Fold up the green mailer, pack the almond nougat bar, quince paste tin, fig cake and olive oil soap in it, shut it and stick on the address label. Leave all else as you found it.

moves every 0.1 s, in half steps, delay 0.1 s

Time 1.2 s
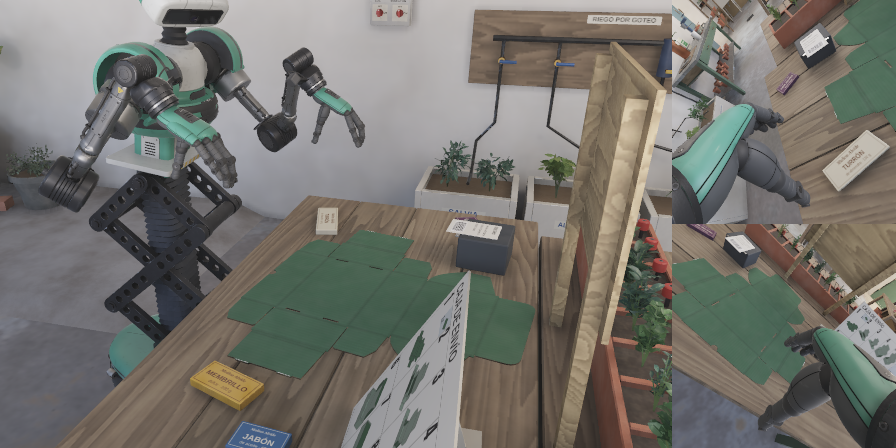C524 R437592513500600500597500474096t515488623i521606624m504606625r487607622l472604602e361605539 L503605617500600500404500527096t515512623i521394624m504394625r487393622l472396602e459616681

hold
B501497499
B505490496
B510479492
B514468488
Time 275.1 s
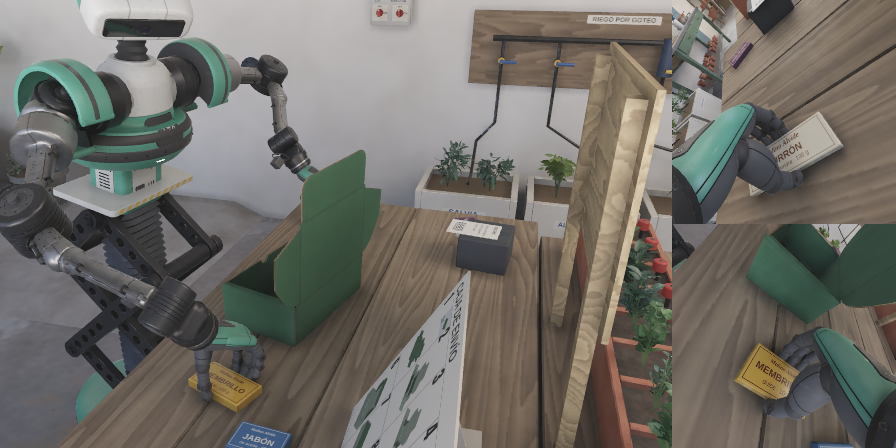C524 R455653440501600500557500582056t515506625i521576626m504577625r488576622l472572609e378594466 L491653606498600501404497527051t515487625i521422625m504421625r487422622l472424609e453575692

R500482500t500516499i500495499m500495499 L502464462503502511500i500511498r500504499l500502500
R500476500t501520499i500492499m500495499r500498499 L501450441505506517500t500482497
R499466501m500494499r500497499 L503444428505508517500e541568447
R499454501t500519498i499489498m500492498l500498500 L504448424504510513500
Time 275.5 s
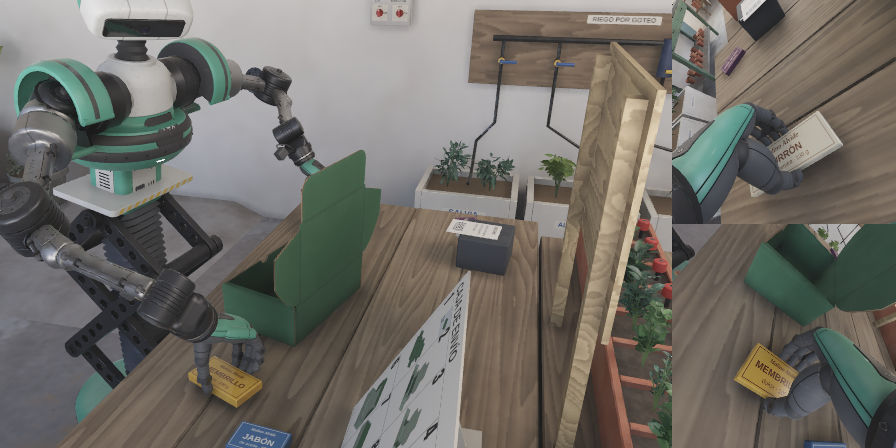C524 R455649440501600500557500582053t516508625i521577626m504576625r488575621l472573609e377593465 L491645597488599503405488529050t516487624i521422625m504422625r487423621l472426609e456582688

R500448503r500498500 L508454422503510506500
R499450501m501491498 L511458422501508501500
R497462503500508500500 L513458421500508497500
R496478507500514500500 L511458420499508496500
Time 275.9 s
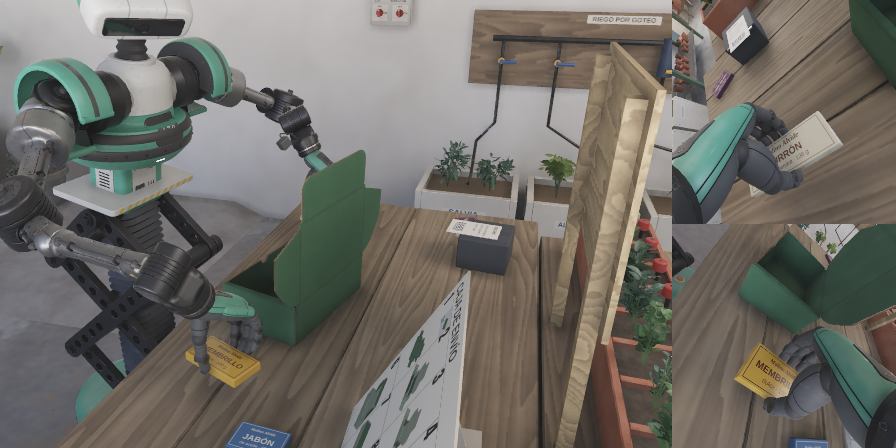C524 R455639440501600500557500582053t516508625i521576625m504576625r487574621l472571609e375590464 L493636581484599506408483534050t516487624i521422625m504422625r487423621l472426609e466595673

R493488507501518501500e466490491 L511458420497508497500
R493488507501520501500 L509460420497506497500e537512417
R493490507500522500500 L503472417499508496500t499482497i500510499r501503500
R493490510501520499500 L496480412497508494500
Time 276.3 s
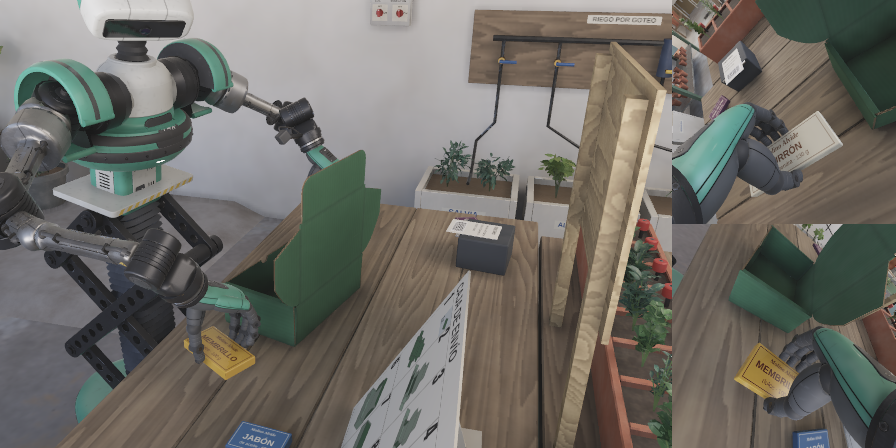C524 R454636442500600500568500574053t516508625i521576625m504576626r487574621l472571609e369588462 L495628564487599506409486539050t516487624i521422625m504422625r487423621l472426609e473601656

R493490510501520499500 L489492411496508493500
R494488508500520500500 L489494411496508493500
R494490508500520500500 L489496411496508493500
R494490508500520500500 L489496411496506493500
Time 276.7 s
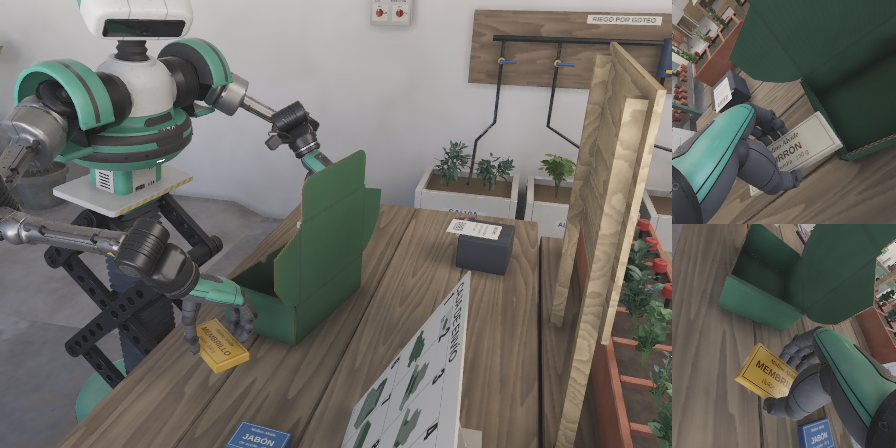C524 R452635443500600500578500563053t516508625i521576625m504576626r487574621l472571609e362586462 L494626545491600505411490545050t515487624i521422625m504422625r488422622l472426609e477603638

R493490507500520500500 L485496412496506493500
R493488507500522500500t499519498i500490499m500492498 L482498415496508493500e498492429
R493490510500520500500 L475504419496506496500
R493490510500520497500 L466510422496504496500
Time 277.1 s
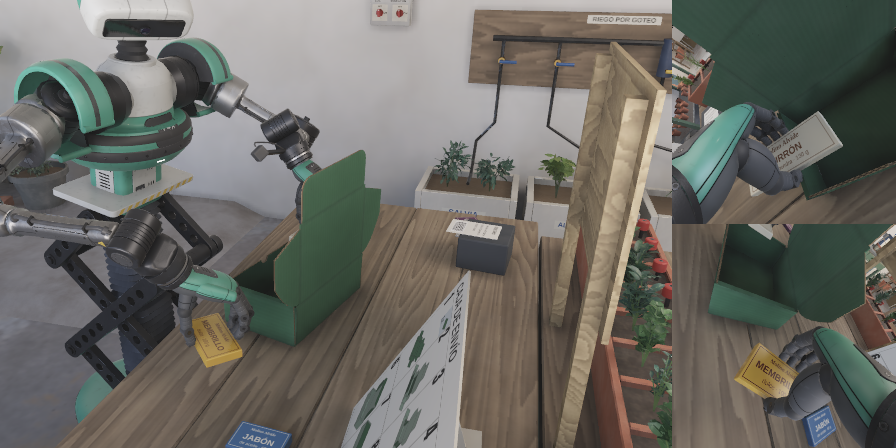C524 R451633445500600500585500552053t516508625i521576625m504576626r487574621l472571609e356583461 L491626529495600503413494549050t515487624i521422625m504422625r488422622l472426609e477602621

R493490510500520497500 L460512421
R493488510500520500500 L460514424497504497500
R493490510500520500500 L467524434497504497500
R493490510500520500500 L477536450
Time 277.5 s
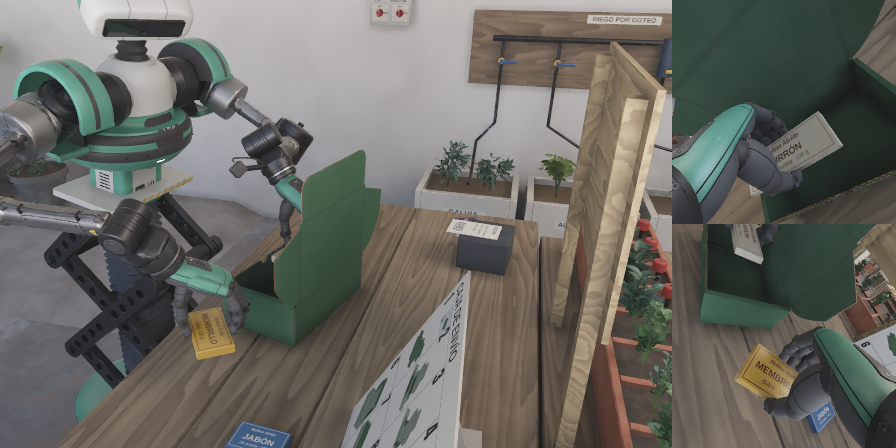C524 R450631446501600500592499539053t515508625i521576626m504576626r487574621l472571609e350579462 L484629512497600502415497552050t515487624i521422625m504422625r488422622l472426609e473602607

R493490510500520500500 L486550469e485508481
R493488510500520500500 L495560483
R493490510500520500500 L499564490
R493490510500520500500 L499562493
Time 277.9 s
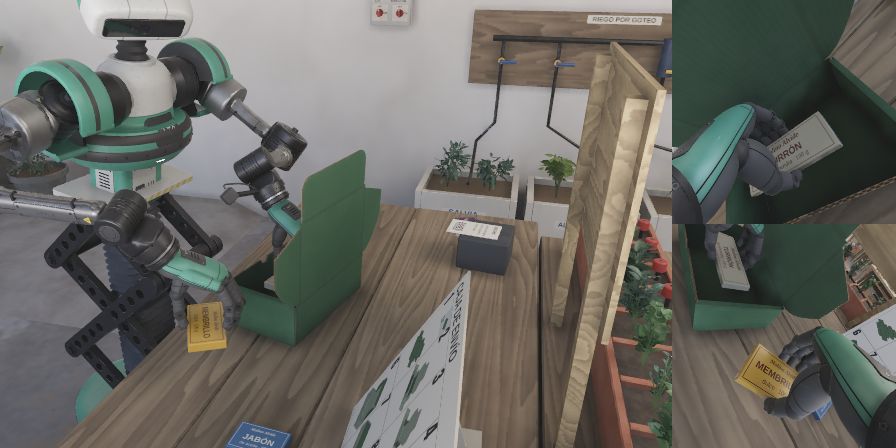C524 R448629448501600499597499523053t515508625i521576626m504576626r487574621l472571609e345575462 L480640504498600502415498553050t515487624i521422625m504422625r488422622l472426609e469604601

R494490508500522500500 L500548494499500499500
R494490508500522500500 L500534497
R494490511500520500500 L500526500
R493490510500518500500 L499524501
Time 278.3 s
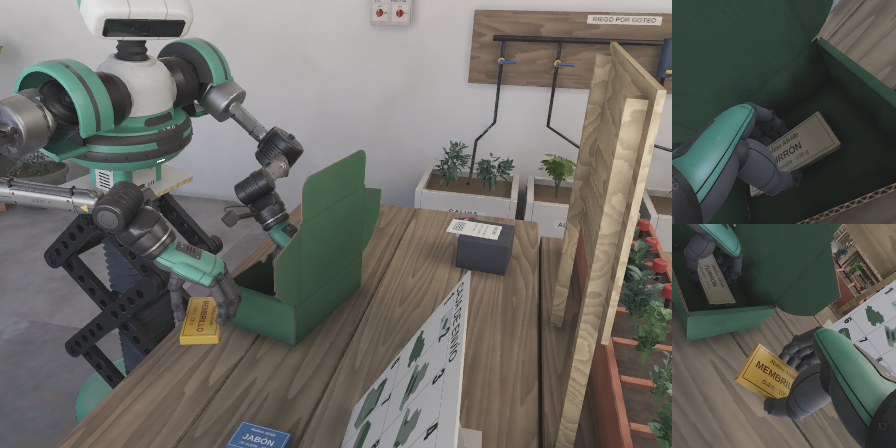C524 R447628450501600499600499508053t515508625i521576626m504576626r487574621l472571609e341571463 L480650503499600501415498553050t515487624i521422625m504422625r488422622l472426609e467607601

R496494507500512500500 L500516500
hold
hold
R500498500
Lt499486498i500507499m500504499
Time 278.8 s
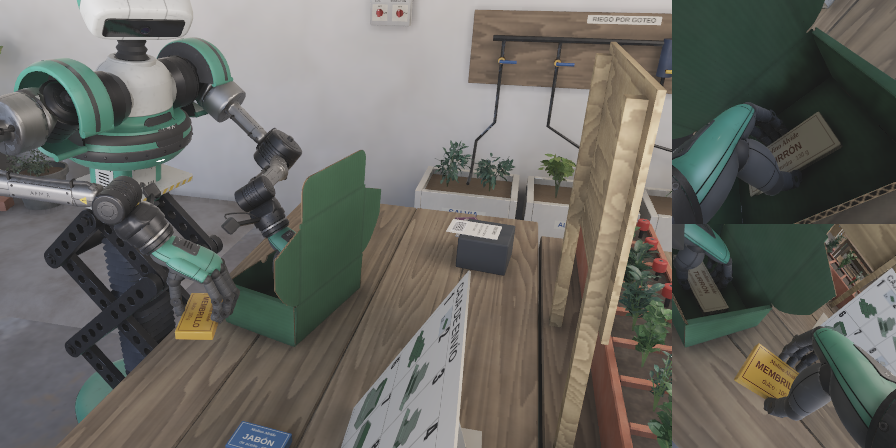C524 R446627451501600499600499501053t515508625i521576626m504576626r487574621l472571609e340568463 L480653503499600501415498553050t515487624i521423625m504422625r488423622l472426609e466608601

Lt500495500i500502500m500501500r500501500
L499502501t500501500i500499500m500499500r500499500l500499500
Lt500501500i500499500m500498500r500498500l500498500
Lt500501500i500498500m500498500r500498500l500497500
Lt500502500i500498500m500498500r500497500l500497500
Lt500505500i500493500m500494500r500493500l500493500
Lt500509500i500486500m500487500r500488500l500484499
Lt500511500i500481499m501482499r500487500l500483497
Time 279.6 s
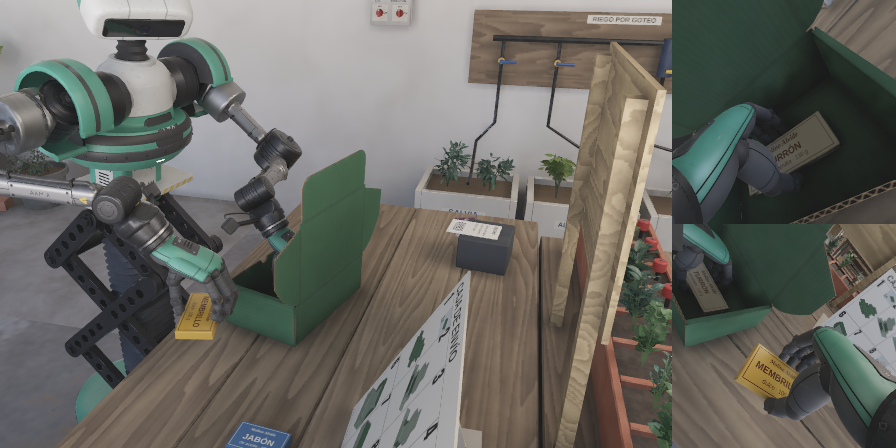C524 R446627451501600499600499501053t515508625i521576626m504576626r487574621l472571609e340568463 L480653503499600501415499553058t515491624i521419625m503419625r488418622l472421609e466608601

Lt500507500i500484498m501483499
Li500497500m501488499
Li500504501
Lm500499500
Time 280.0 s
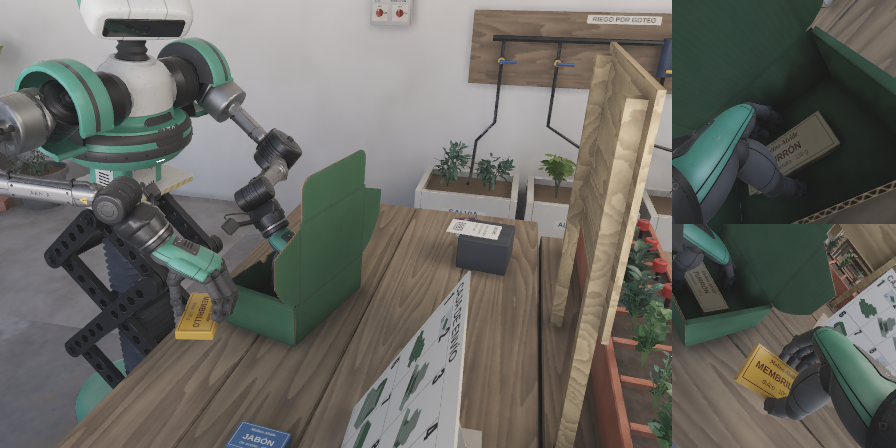C524 R446627451501600499600499501053t515508625i521576626m504576626r487574621l472571609e340568463 L480653503499600501415498553087t515501624i521400624m504399624r488405622l473407608e466608601

Lm499506501
L500496500m499507501
L500476500m500507501
L499450501e514482497
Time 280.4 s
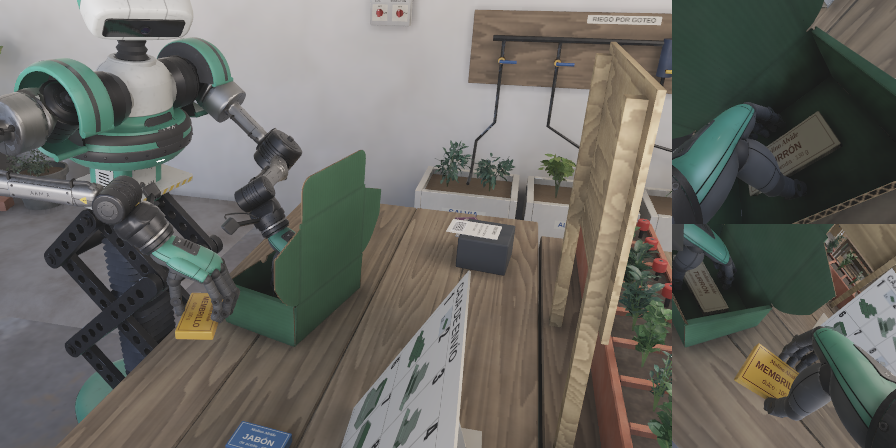C524 R446627451501600499600499501053t515508625i521576626m504576626r487574621l472571609e340568463 L480653503499600501415498553083t515501624i521405626m504403625r488405622l473407608e466608601

L499426504
L498416510
L504414521
L511422537501498501500
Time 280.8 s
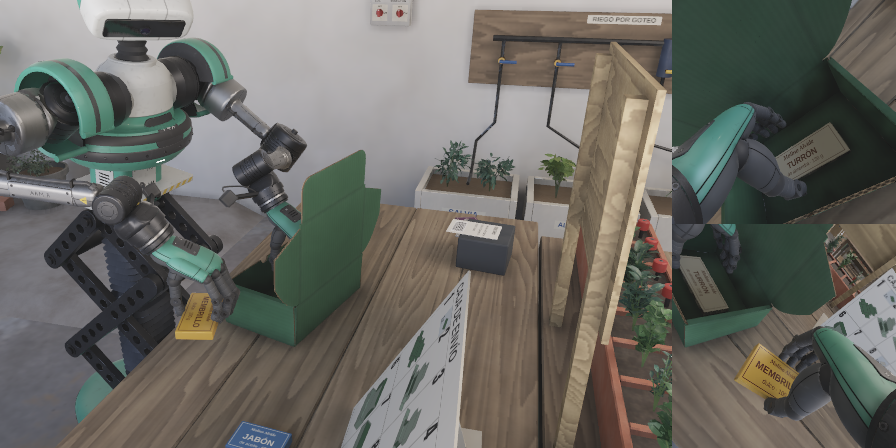C524 R446627451501600499600499501053t515508625i521576626m504576626r487574621l472571609e340568463 L480640504499600501415499553081t515501624i521405626m504405625r488405622l473407608e469604601

L524448563501494501500e527488546
R504498507500502500500 L534474584500492500500
R519498534500514500500 L539486595500490500500
R537498564500526500500 L541490597501490501500
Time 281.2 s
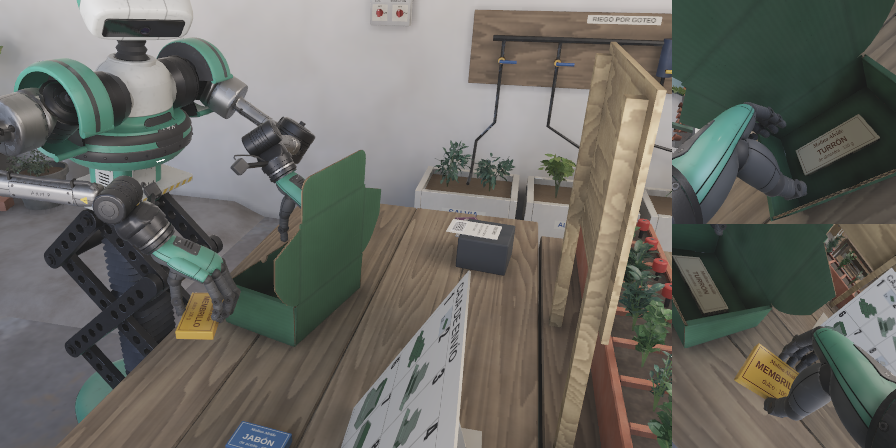C524 R447627452500600499600500499053t515508625i521576626m504576626r487574621l472571609e340568463 L485628518499600500413499549081t515501624i521405626m504405625r488405622l473407608e474602610

R549494580500534500500 L543492597501488501500
R552492583500536500500 L543496597501488501500e511496586
R551492582500536500500 L549498591500486500500
R549494580500534500500 L555502586501484499500
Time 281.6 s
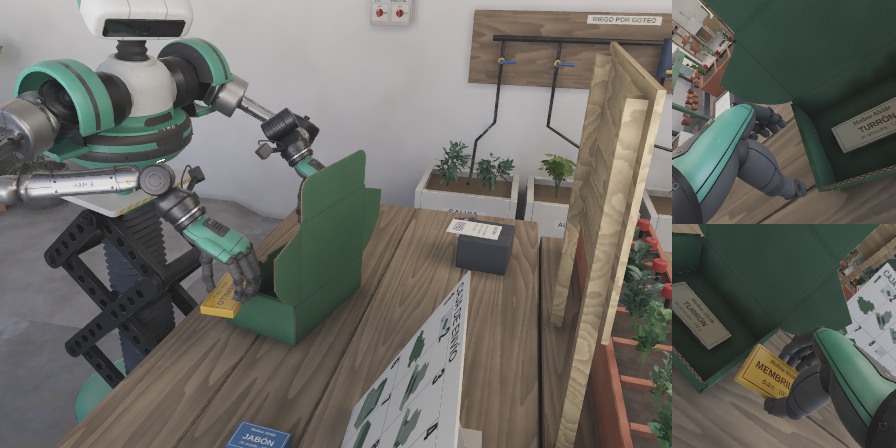C524 R457626468500600500597500475053t515508624i521576626m504576626r487574621l472571609e347577462 L494626538498600500409499542081t515501624i521405626m504405625r488405622l473407608e477603628

R551500579500528500500 L556506587501482499500
R554504579499520499500 L556504590500482500500
R555508580499516501500e593552521 L555504589500484500500e492484575
R554508579499516501500 L554502584501484499500
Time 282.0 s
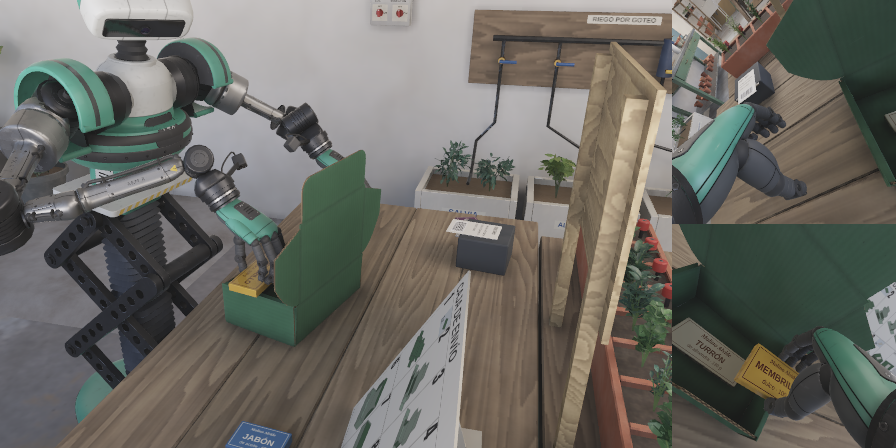C524 R468626485501600499591499458053t515508624i521576626m504576626r487574621l472571609e364591463 L506627556499600500405499530081t515501624i521405626m504405625r488405622l473407608e476602644

R551506579500516500500 L556502584501484499500
R548510576500514500500 L556504587500486500500
R539530557500508500500 L558502589500488500500
R528552534499504499500 L556502587500488500500e482470565
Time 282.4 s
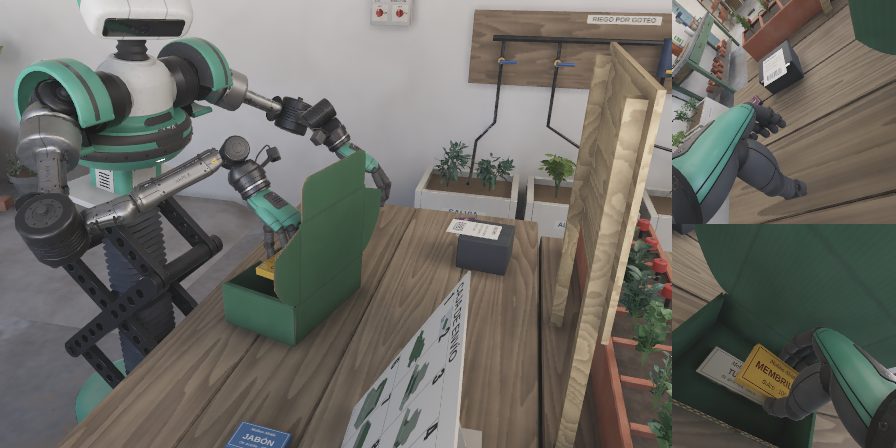C524 R477628499500600500586500449053t515508624i521576626m504576626r487574621l472571609e383600470 L517628571500600500402500521081t515501624i521405626m504405625r488405622l473407608e474598659

R514568517 L554502587500490500500
R508570509 L552504586501490499500
R504556504 L552504586501490499500
R501536501e496506501 L554506584500490500500
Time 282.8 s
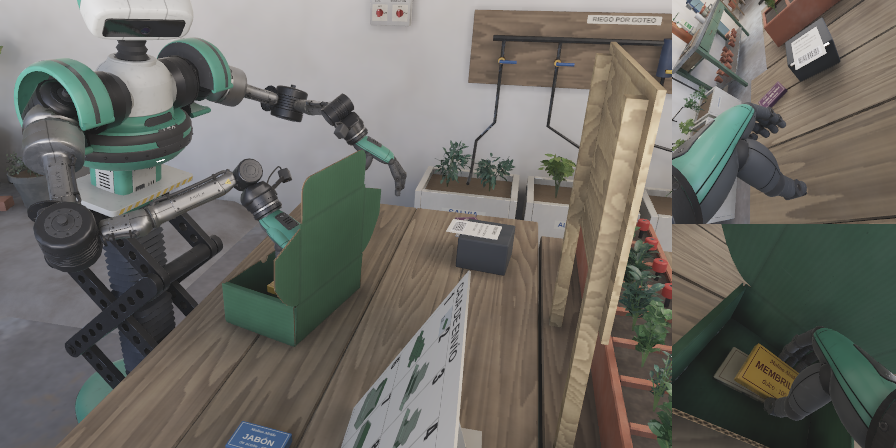C524 R482641504500600499585499447053t515508624i521576626m504576626r487574621l472571609e387606475 L528628590500600500401500513081t515501624i521405626m504405625r488405622l473407608e469592671

R500526500 L555506586499490499500
R500524500 L556506584499490499500
R500516500 L556504584500492500500
L554506579500492500500
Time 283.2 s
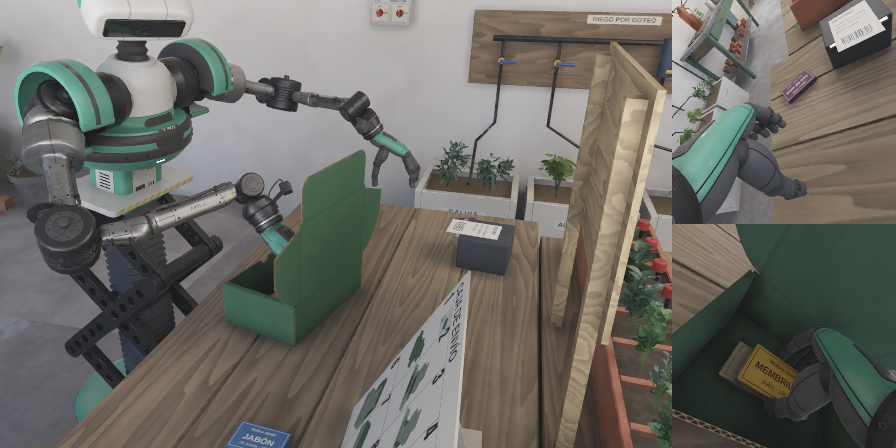C524 R482648504501600499585499448053t515508624i521576626m504575625r487574621l472571609e386607475 L542630610500600499400500505081t515501624i521405626m504405625r488405622l473407608e465587679

L534504550501494499500
L512502519
hold
hold
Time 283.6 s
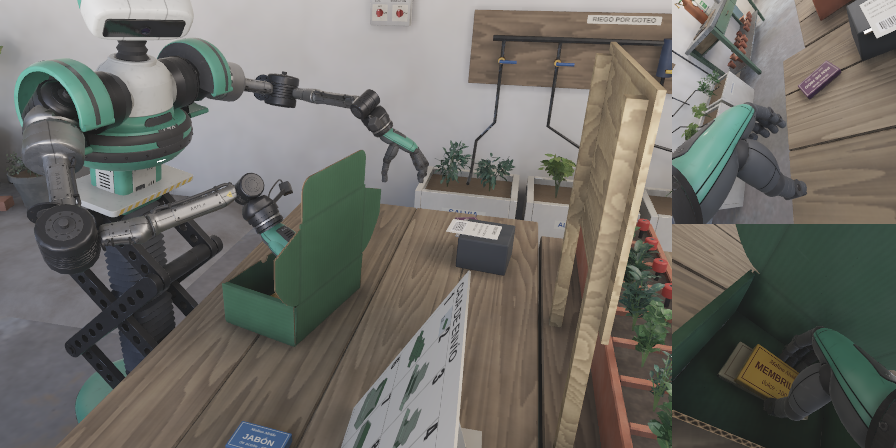C524 R482648504501600499585499448053t515507624i521575626m504575625r487574621l472571609e386607476 L548631618500600500400500502081t515501624i521405626m504405625r488405622l473407608e464584681

Rt501520498i500491498m500492498r500500501
hold
L500500497
Rr500498500
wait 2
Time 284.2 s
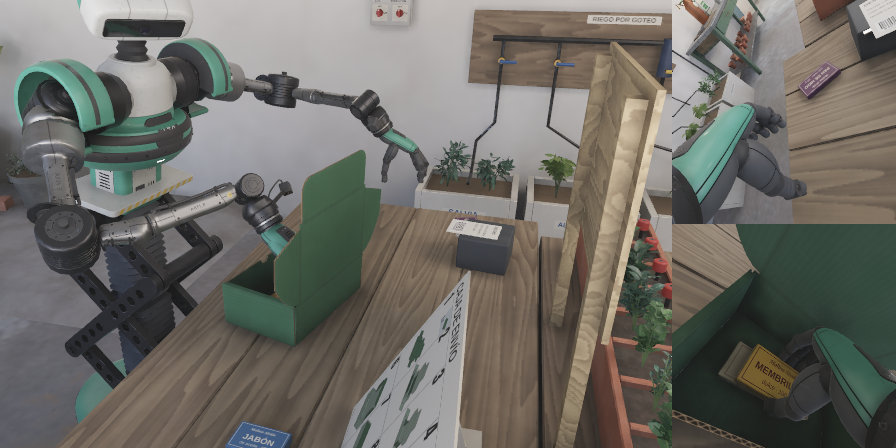C524 R482648504501600499585499448053t515507624i521576625m503575625r487575622l472571609e386607476 L547631618500600500400500502081t515501624i521405626m504405625r488405622l473407608e464585681

R497504500501500501500t500510500i500496499m500496499r500499500
Rt500501500i500500501m500499500r500501500
Rt500499500i500501500m500501500l500501500
R497502500t500499500i500501500m500502500r500502500l500502500
R494482500t500498500i500502500m500502500r500503500l500503500
R494458500t500497500i500503500m500503500r500503500l500504500
R493434496t500494500i500511500m500512500r500512500l500512500
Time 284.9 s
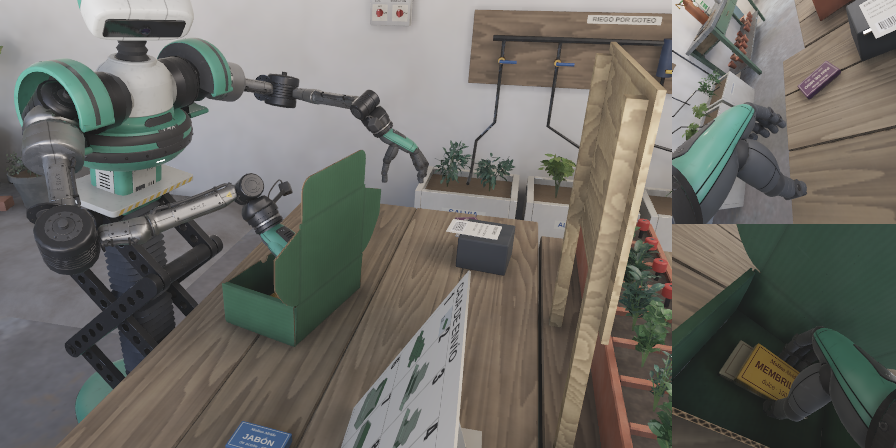C524 R482647504500600499585500448058t515505624i521578626m503577625r487577622l472573609e386607475 L548631618500600500400500502081t515501624i521405626m504405625r488405622l473407608e464585681

R490426493t500491500i500515500m500516500r500516500l501517499
R479430478500498500500t500495500r500513499l501514499
R468442461500496500500t499500500l500510498
R457464441500492500500t500503500m501501500e441462462
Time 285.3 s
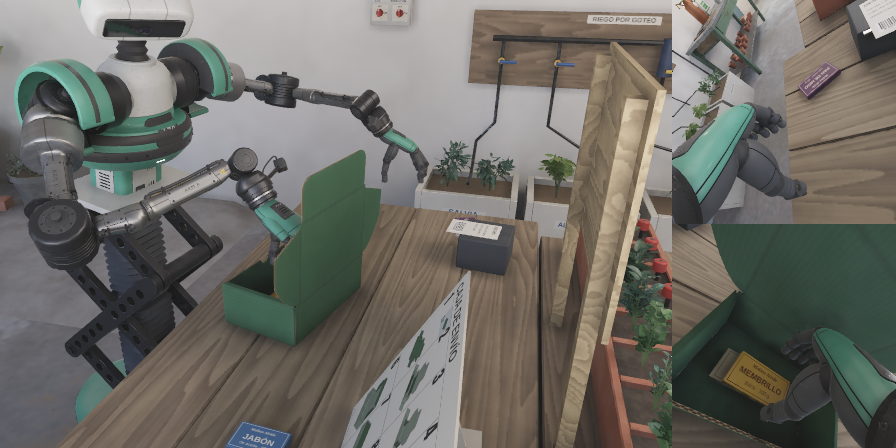C524 R480635503500600499585499448078t515497624i521591626m503591625r487591622l472588609e385603472 L548631618500600500400500502081t515501624i521405626m504405625r488405622l473407608e464585681

R452482427501490501500 L499498499
R451490420501490501500
R451488420500490500500
R451490420500490500500
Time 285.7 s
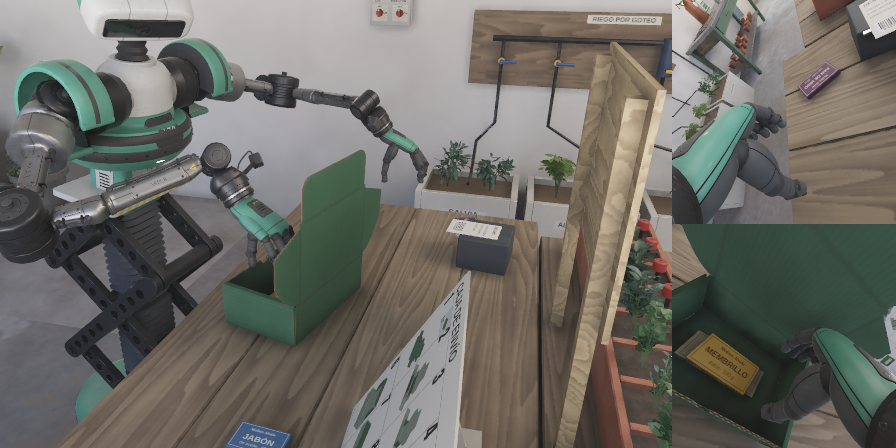C524 R470628488500600500588500453079t515500624i521594626m504594625r487594621l472594607e371595465 L547631618500600500400500502081t515501624i521405626m504405625r488405622l473407608e464585681

R456492420500488500500
R487496421500488500500
R523500423500486500500
R548504423500484500500
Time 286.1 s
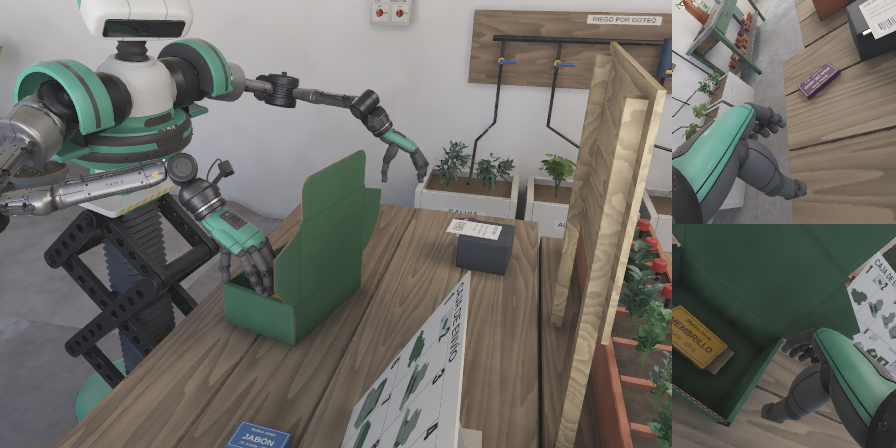C524 R462627471500600499592499461079t515500624i521594626m504594625r487594621l472594607e356586462 L547631618500600500400500502081t515501624i521405626m504405625r488405622l473407608e464585681

R557504423500484500500
R558506422500484500500e554512504
R554506426499486499500
R533502454499492499500
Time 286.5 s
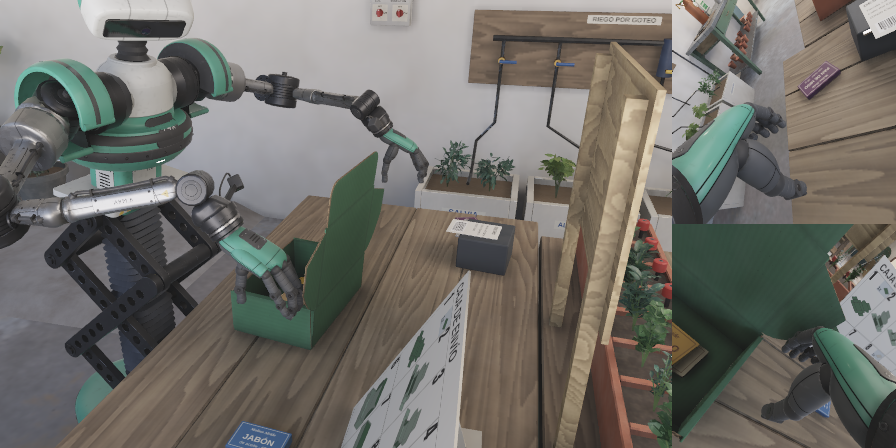C524 R471627457500600500596500471079t515500624i521594626m504593625r487594621l472594607e365589462 L548631618500600500400500502081t515501624i521405626m504405625r488405622l473407608e464585681

R513502485
hold
hold
hold
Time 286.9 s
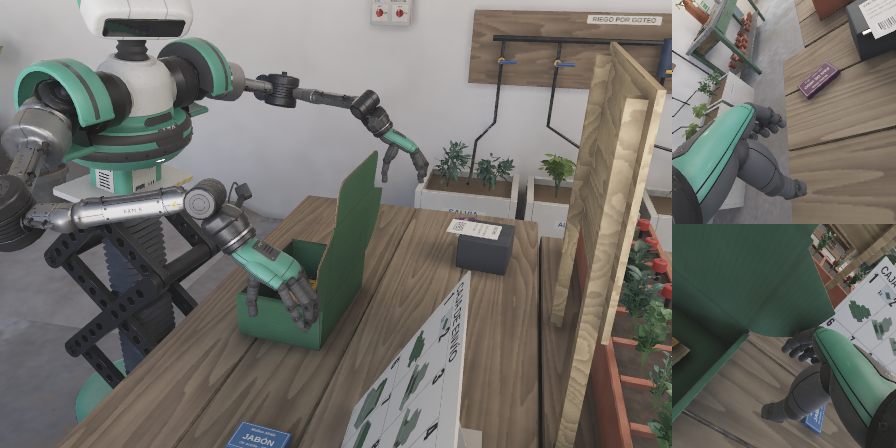C524 R477628449500600500597500476079t515500624i521593626m504593625r487594621l472594607e370589463 L548631618500600500400500502081t515501624i521405626m504405625r488405622l473407608e464584681

B505494496
B514483488
B523472481
B528466477
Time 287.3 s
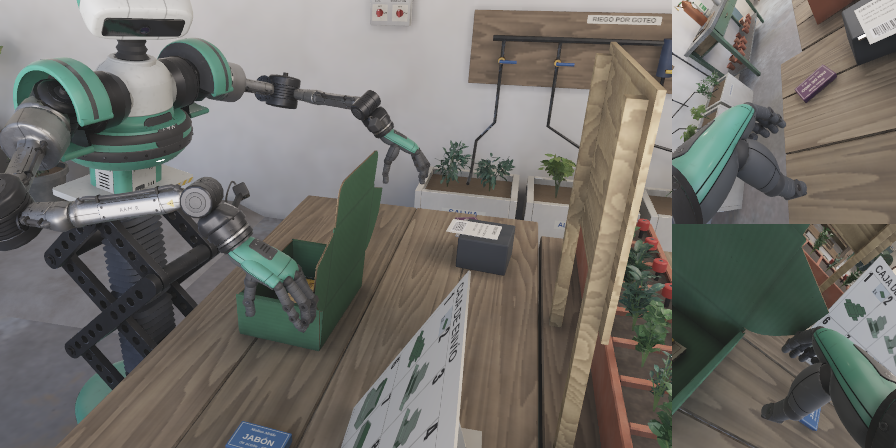C524 R476627446501600499597499474079t515500624i521594626m504593625r487594621l472594607e369589459 L549631613500600499400500504081t515501624i521405626m504405625r488405622l473407608e466584676

B528465476
B524470479
B516480486
hold
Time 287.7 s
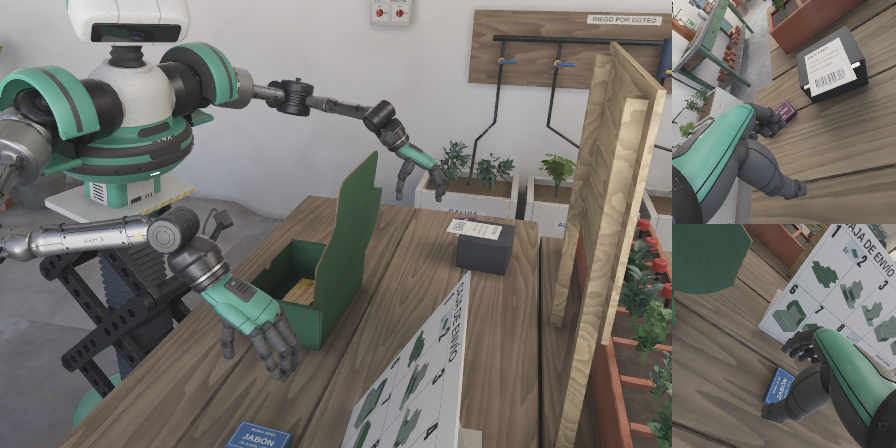C524 R470629420500600500595500468079t515500624i521594626m504593625r487594621l472594607e364590443 L554631582500600501401500510081t515501624i521405626m504405625r488405622l473407608e475585653

hold
hold
hold
hold
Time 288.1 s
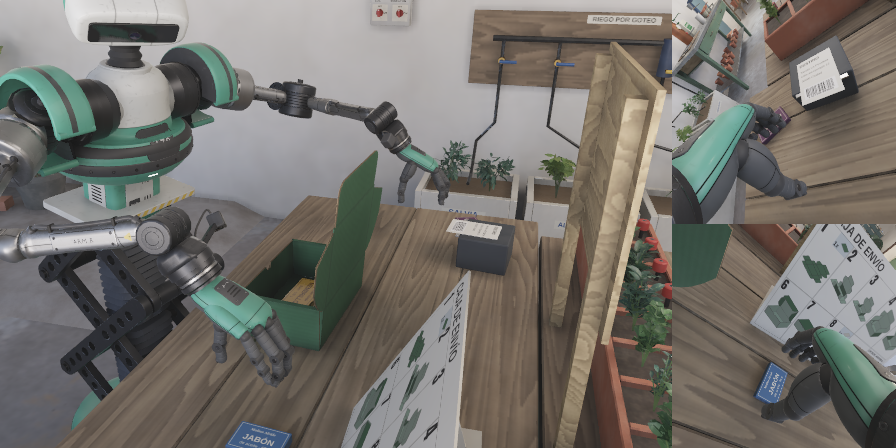C524 R469628418501600499594499467079t515500624i521594626m504593625r487594621l472594607e363589441 L554631579500600500401500511081t515501624i521405626m504405625r488405622l473407608e477584650

hold
hold
hold
R506516489t500496500i500504500m500505500r500504500l500504498 L531504515500494500500t500501500i500499500m500499500r500499500l499496498
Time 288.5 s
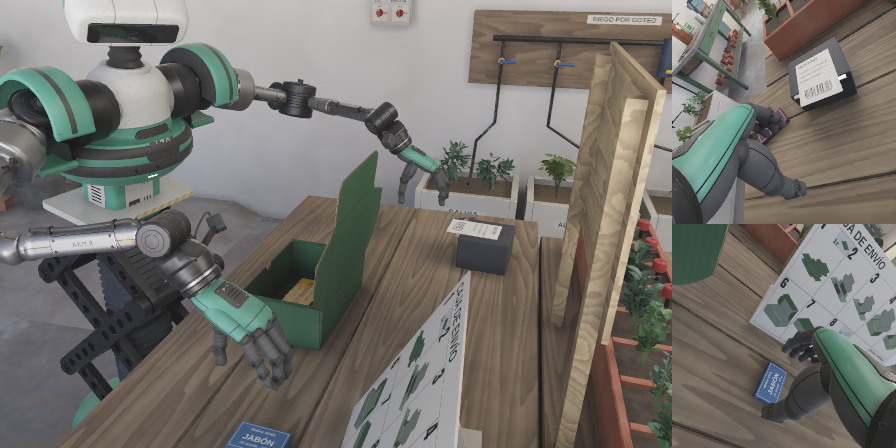C524 R469628417500600500594499467079t515500624i521594626m504593625r487594621l472594607e363590440 L554631579500600500401500511081t515501624i521405626m504405625r488405622l473407608e477584649

R510538473t500491500i500509500m500510500r500510500l500508496 L560510525500488500500
R512550466t500489499m500512500 L577514531500486500500
R512546469i500507499r500506500l500507497 L579514535500486500500
R509542478r500504500l499505497 L577518534500486500500
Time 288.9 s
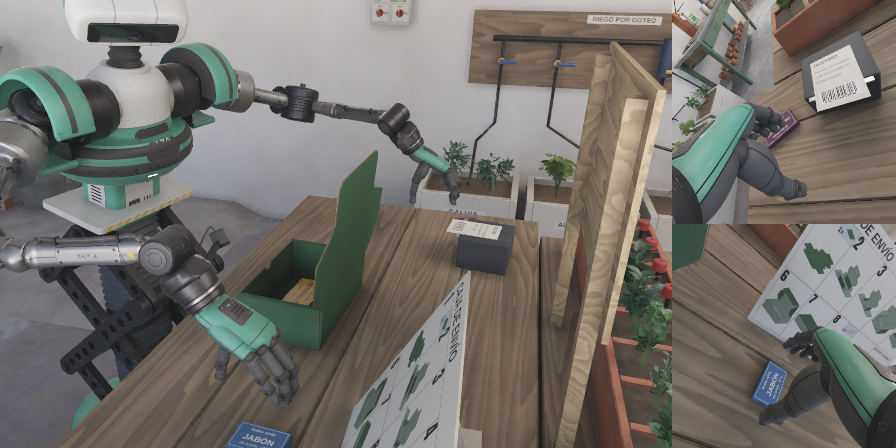C524 R471634413500600500594500467096t515491624i521602625m504603626r487603622l473599605e366592441 L564633583500600500400500505083t515502624i521404626m504404625r488404622l473407608e479587645

R506540483 L576524527500488497500
R503536492 L576532518500490497500
R499534496 L573538515500490497500
R499534499l501499501 L558542511501492499500
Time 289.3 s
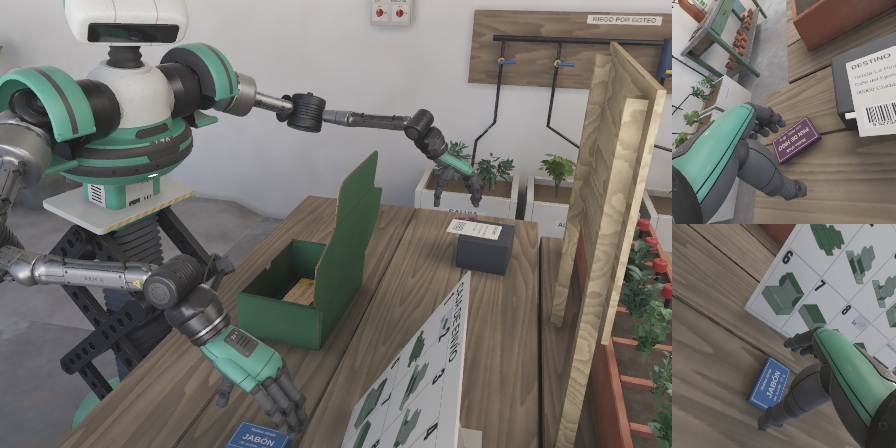C524 R472643409500600500594500467096t515488623i521604625m504606625r487607622l472604602e369595443 L580638589499600500400499496083t515502624i521404626m504404625r488404622l473407608e484591635

R499534499 L541544511501494499500
R499526501l500501500 L521544505
R500518503 L507542502
R501516501 L500538500
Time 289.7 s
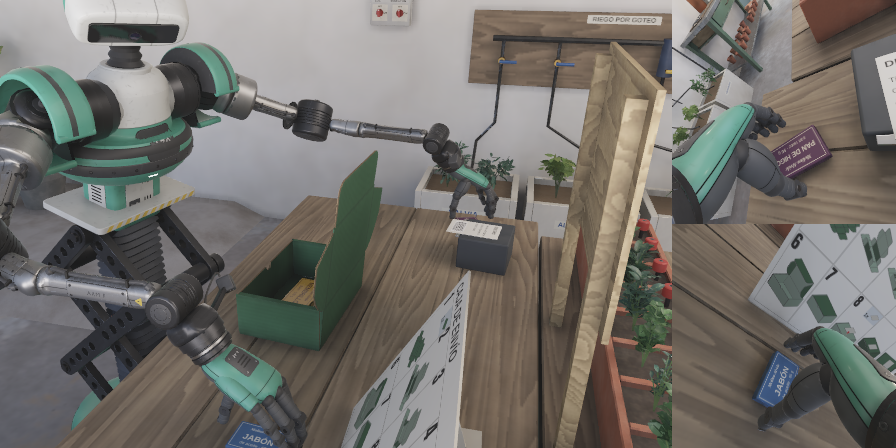C524 R472650409500600500594500467096t515488623i521604625m504606625r487607622l472603603e369597444 L589647591499600500400499492083t515502624i521404626m504404625r488404622l473407608e487593624

R500516500 L499528501
R500510500 L497514500
hold
L500500500
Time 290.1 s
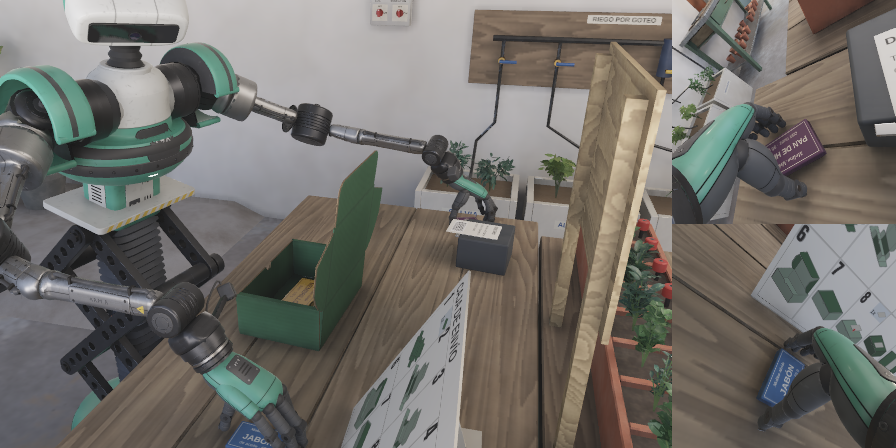C524 R472653409500600500594500467096t515488623i521604625m504606625r487607622l472604603e370598444 L589653591499600500400499492083t515502624i521404626m504404625r488404622l473407608e487595623

hold
hold
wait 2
R499500499
R497500497 L500498500
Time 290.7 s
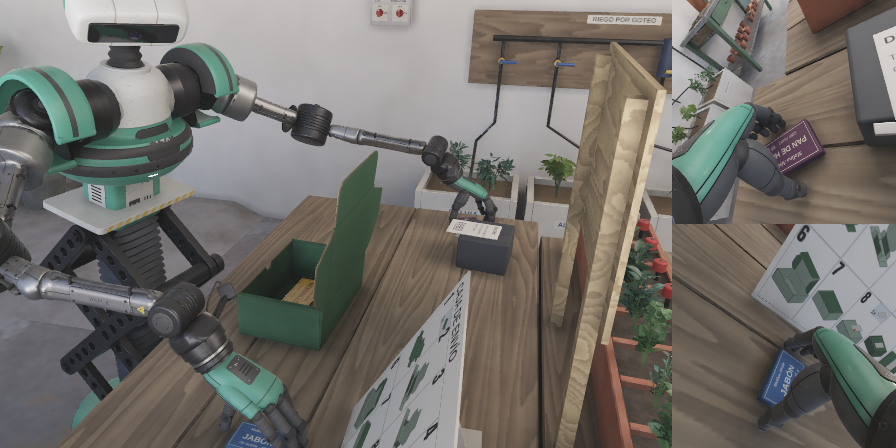C524 R472653409500600500594499467096t515488623i521604625m504606625r487607622l472604603e370598444 L589653590500600500400500492083t515502624i521404626m504404625r488404622l473407608e487595623

hold
hold
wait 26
Rt500505501i500499500m500499500r500499500l500499501 Lt500498500i500501500m500501500l500502501
Rt500510502i500495501m500495500r500495500l500496502 Lt500494500i500505500m500505500r500504500l500506501
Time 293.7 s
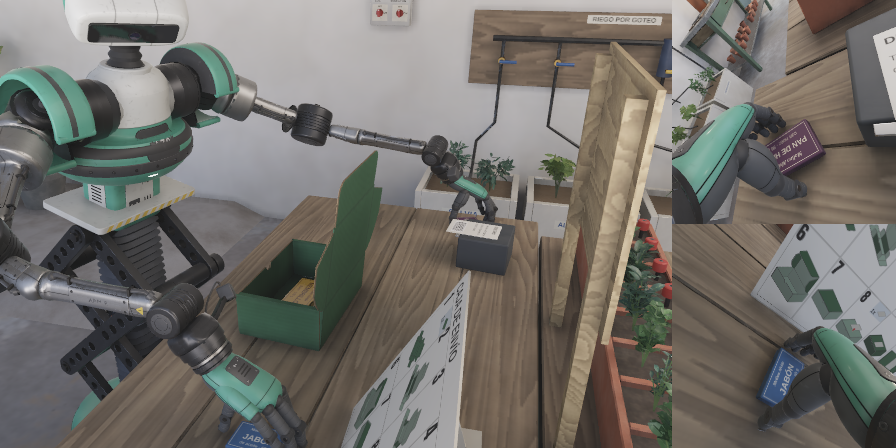C524 R472653409500600499594499467096t515488623i521604625m504606625r487607622l472604603e369598444 L589653590500600500400500492083t515502624i521404626m504404625r488404622l473407608e487595622

Rt500509501i500496500
Rt500506500i500500499m500495500r500495500l500499501 Lt500495500i500504500m500505500r500504500l500505500
Rt500504500i500508498m500495500r500495500 Lt500495500i500504500m500505500r500504500l500505500
Rt500505500m500495500r500495500l500499501 Lt500495500i500505500m500505500r500504500l500506500
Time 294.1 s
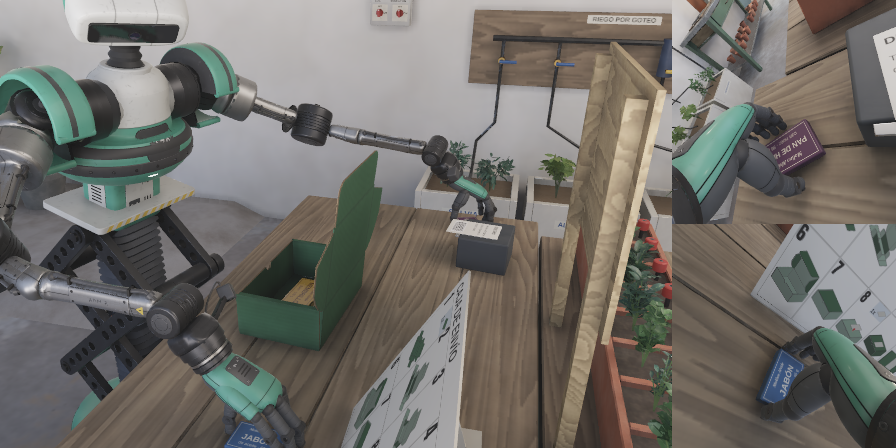C524 R472653409500600499594499467084t515499624i521596627m504601625r487601622l472601604e370598444 L589653590500600500400500492071t515496624i521409626m504410625r488408622l473415609e487595622

Rt500506500m500495500r500495500l500496502 Lt500495500i500504500m500505500r500504500l500506500
Rt500505500m500495500r500495500l500496502 Lt500495500i500505500m500505500r500504500l500506500
Rt500505500m500495500r500495500 Lt500495500i500505500m500505500r500505500l500506500
Ri500499500m500499500r500499500 Lt500495500i500505500m500505500r500505500l500506500
